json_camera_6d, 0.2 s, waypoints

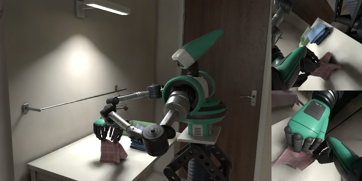R -179 267 1343, -4 99 13, -47 10 -88, 0, tips 15 40 124, 22 51 126, 7 50 126, -12 47 122, -28 49 109. L -107 273 1308, -19 94 29, -48 17 -86, 0, tips 13 -43 124, 18 -57 125, 2 -51 126, -12 -47 122, -28 -49 110. Base. Camera 1414, 1 -99 -15
{"right": {"position": [-0.179, 0.267, 1.343], "rotation": [0.880, 0.092, -0.466, -0.474, 0.095, -0.876], "gripper": 0.000, "thumb": [0.015, 0.040, 0.124], "index": [0.022, 0.051, 0.126], "middle": [0.007, 0.050, 0.126], "ring": [-0.012, 0.047, 0.122], "little": [-0.028, 0.049, 0.109]}, "left": {"position": [-0.107, 0.273, 1.308], "rotation": [0.857, 0.300, -0.419, -0.479, 0.168, -0.861], "gripper": 0.000, "thumb": [0.013, -0.043, 0.124], "index": [0.018, -0.057, 0.125], "middle": [0.002, -0.051, 0.126], "ring": [-0.012, -0.047, 0.122], "little": [-0.028, -0.049, 0.110]}, "base": [0.000, 0.000, 0.000]}

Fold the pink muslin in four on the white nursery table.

{"right": {"position": [-0.182, 0.244, 1.345], "rotation": [0.880, 0.093, -0.466, -0.474, 0.097, -0.875], "gripper": 0.000, "thumb": [0.020, 0.079, 0.102], "index": [0.019, 0.029, 0.114], "middle": [0.005, 0.038, 0.119], "ring": [-0.012, 0.047, 0.122], "little": [-0.028, 0.049, 0.109]}, "left": {"position": [-0.109, 0.250, 1.309], "rotation": [0.861, 0.300, -0.411, -0.472, 0.169, -0.865], "gripper": 0.000, "thumb": [0.020, -0.081, 0.102], "index": [0.020, -0.035, 0.116], "middle": [0.005, -0.039, 0.119], "ring": [-0.012, -0.048, 0.122], "little": [-0.028, -0.049, 0.110]}, "base": [0.000, 0.000, 0.000]}
